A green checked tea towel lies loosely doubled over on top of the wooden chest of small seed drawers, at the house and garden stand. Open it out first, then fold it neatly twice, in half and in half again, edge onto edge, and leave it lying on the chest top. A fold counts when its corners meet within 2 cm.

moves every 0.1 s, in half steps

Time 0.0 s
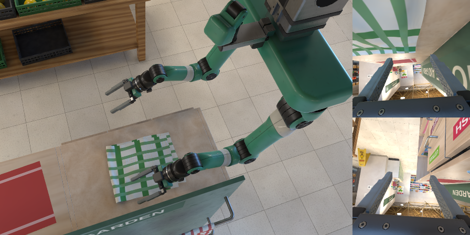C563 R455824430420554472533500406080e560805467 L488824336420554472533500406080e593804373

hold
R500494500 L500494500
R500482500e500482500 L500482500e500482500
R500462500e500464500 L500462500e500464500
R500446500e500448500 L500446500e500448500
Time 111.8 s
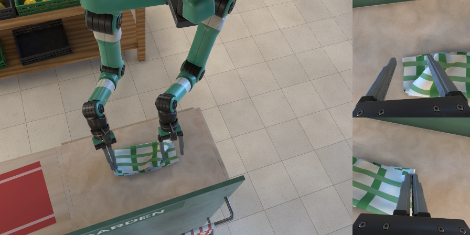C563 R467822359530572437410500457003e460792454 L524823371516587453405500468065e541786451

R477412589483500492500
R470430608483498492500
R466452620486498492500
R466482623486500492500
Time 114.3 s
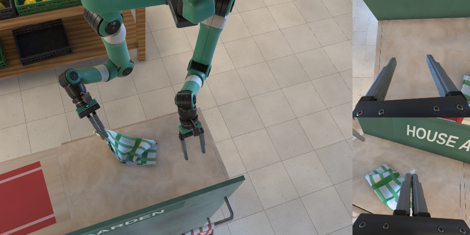C563 R460799378554549431421500439003e469791458 L547817371523582447409500459065e549788456

R562406429489474491500 L585476497491490495500
R568410434490472490500 L584478499491488495500
R576412440492472491500 L580478498492490494500
R582414449493472492500 L571482499492490494500
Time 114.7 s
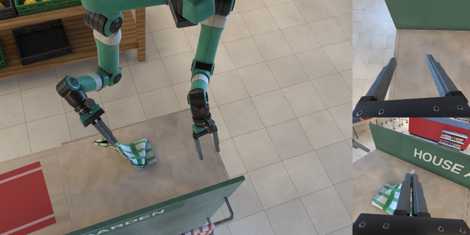C563 R472784367566543438432500427003e457792448 L561813371528578445411500454065e552789458

R590418458495472494500 L556486500
R598424467495474494500 L538490499497494498500
R607432479496474495500 L521494499
R613440491498476496500 L508496499498498499500
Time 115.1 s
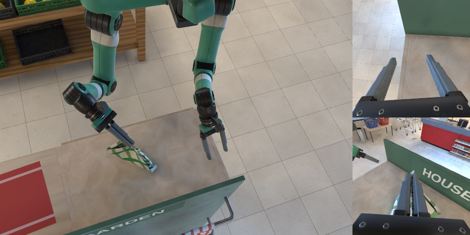C563 R488771362576540448443501418003e453790434 L567811370531577444413500452065e554790458

R615448508497476498500
R619456523498478499500
R619464536500480500500
R617472542500482500500
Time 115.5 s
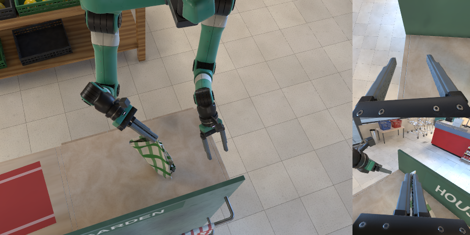C563 R508764366582539458454500411003e457788426 L567811370532577444413500451065e554790459

R605480540500484500500
R590486537500488500500
R568492527502492501500
R545496520502494501500
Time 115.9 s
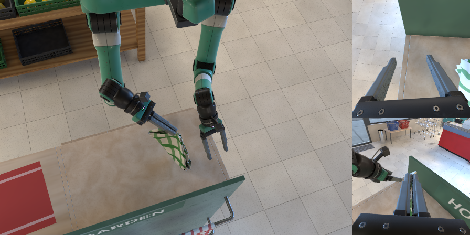C563 R523762371584540463460500408003e464787425 L568811370532577444413500451065e554790458

R524500511
R511500506
hold
hold
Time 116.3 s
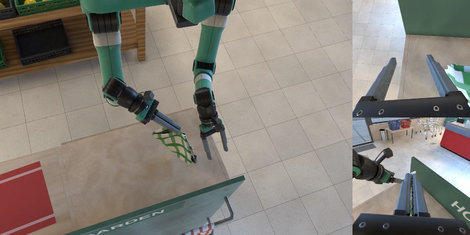C563 R525761372584540464461501408003e465787424 L567811370531577444413500451065e554790458

hold
hold
hold
hold
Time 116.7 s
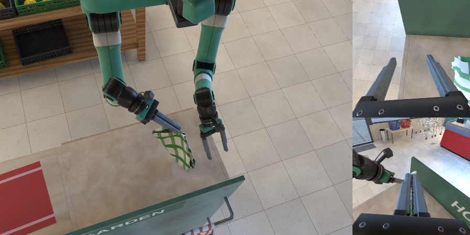C563 R525761372584540464461501408003e465787424 L567811370531577444413500451065e554790458

hold
hold
hold
hold
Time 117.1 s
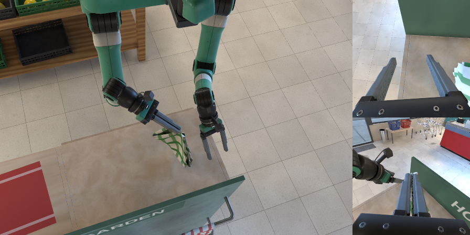C563 R525761372584540464461501408003e465787424 L567811370531577444413500451065e554790458

hold
hold
hold
hold
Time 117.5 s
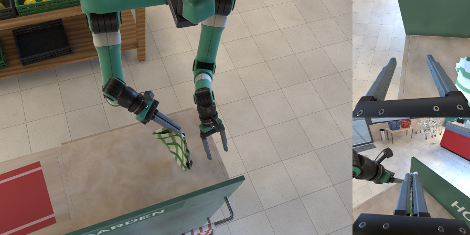C563 R525761372584540464461501408003e465787424 L567811370531577444413500451065e554790458

hold
hold
hold
hold
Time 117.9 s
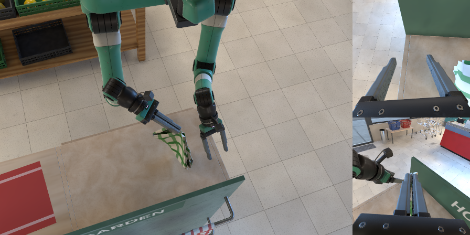C563 R525761372584540464461501408003e465787424 L567811370531577444413500451065e554790458

hold
hold
hold
hold
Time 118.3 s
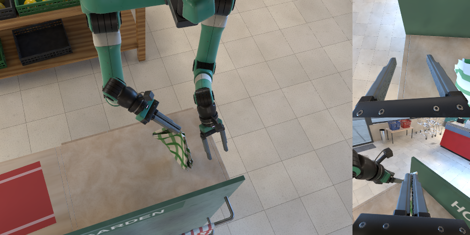C563 R525761372584540464461501408003e465787424 L567811370531577444413500451065e554790458

hold
hold
hold
hold
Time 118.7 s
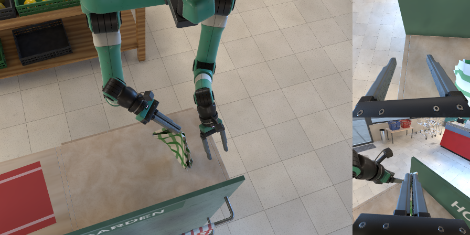C563 R525761372584540464461501408003e465787424 L567811370531577444413500451065e554790458

hold
hold
hold
hold
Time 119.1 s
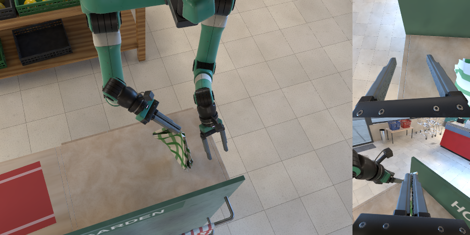C563 R525761372584540464461501408003e465787424 L567811370531577444413500451065e554790458

hold
hold
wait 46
R498502499
R492506494499504502500
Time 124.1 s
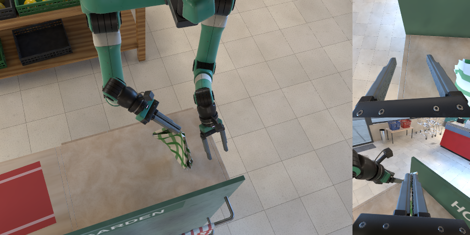C563 R525762372584540464461501408003e465787424 L567811370531577444413500451065e554790458

R480514487500510503500
R461532472504522508500
R439550458506530512500
R423568449509538515500
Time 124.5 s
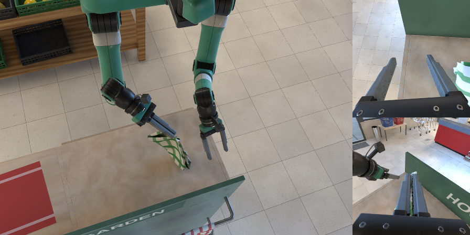C563 R520766368579544457452500412003e464788427 L567811370531577444413500451065e554790458

R413578443511540516500
R411584442511540516500
R411588442511540516500
R411590445512538517500
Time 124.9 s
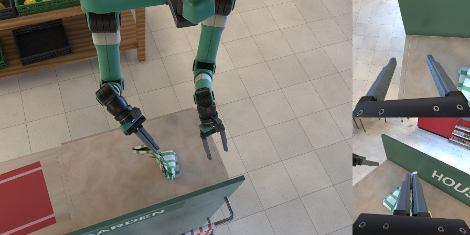C563 R505779359564553444434501425003e461790434 L567811370531577444413500451065e554790458

R413592446513538515500
R416594445513536513500 L492502494
R417596447514534511500 L483502487500500500503
R419598448514532511500 L464504472500502500500
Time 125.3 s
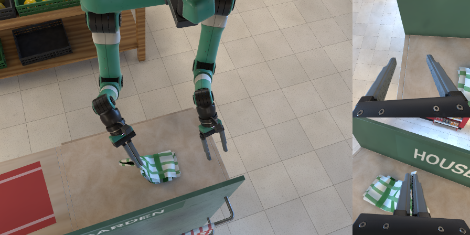C563 R491795350548561437420501440003e460791438 L566811370531577444413500451065e553789458

R421598449514532511500 L446506459500502500504
R422598450513532510500 L429510448499504502500
R424600452514532508500 L419510441
R425600453514526508500 L413510439499504502500
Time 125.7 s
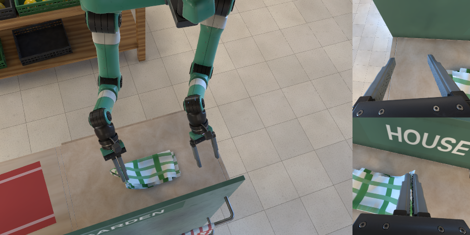C563 R478812341533569436411501455003e459791437 L556813362531577443412500453069e550787451

R429598455512518507500 L410510436500504500500
R438588460511510506500 L415510440
R447574467509506505500 L424508444500504500500
R463554476508504503500 L442506458
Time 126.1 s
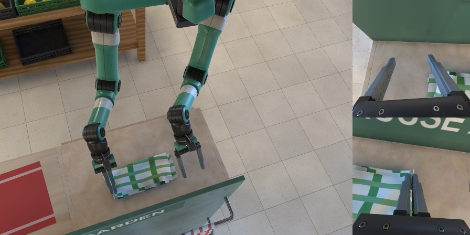C563 R467827335526574438407501462003e458790432 L542814352530576443411500454069e543782442

R475536483505502504500 L459504471
R486520492
hold
L498500499
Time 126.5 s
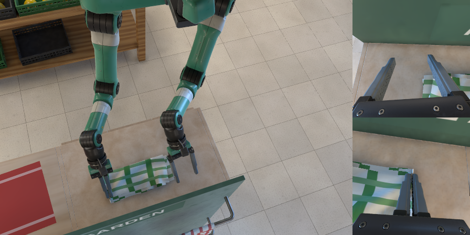C563 R464831333524576439407500463003e457789430 L537815348529576443411500455069e540779438

hold
hold
L489506494502502501503
L477514487503504502506
L455528476505506504500
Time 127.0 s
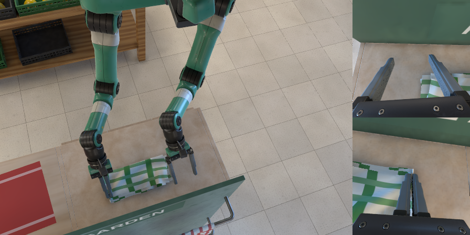C563 R464832333524576439407500463003e457789430 L535816347528577443410500456075e540778437

L440538467506510505500
L428544462508510503500
L428542462508510503500
L440534469505508504500
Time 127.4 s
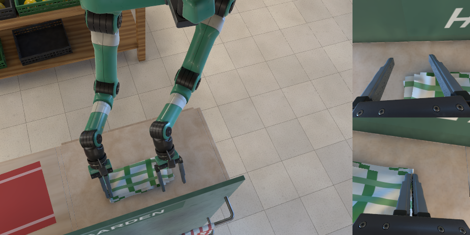C563 R464832333524576439407500463003e457789430 L524823341524580445408500461075e534772430

L459524478505508504500
L477514487
hold
hold
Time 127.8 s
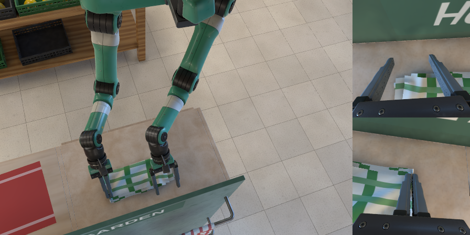C563 R464832333524576440407500463003e457789430 L520826338521581446407500463075e531766426

hold
L500500500
hold
L502500504500500500466
L504498511
L510498523500500500460
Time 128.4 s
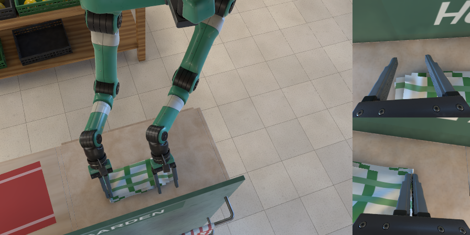C563 R464832333524576440407500463003e457789430 L520825339521581445407500463052e532767427

L515498539500498500468
L518498552500498500469
L517500563
L511508564500500500484
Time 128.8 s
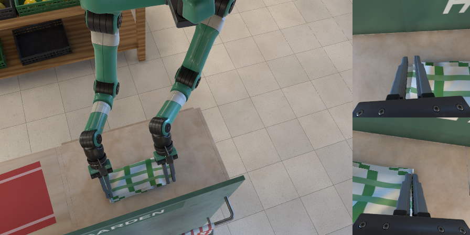C563 R464832333524576440407500463003e457789430 L523825348521581445407499463006e535775435

L505522562
L501532548500500497500
L497534530
L497528513
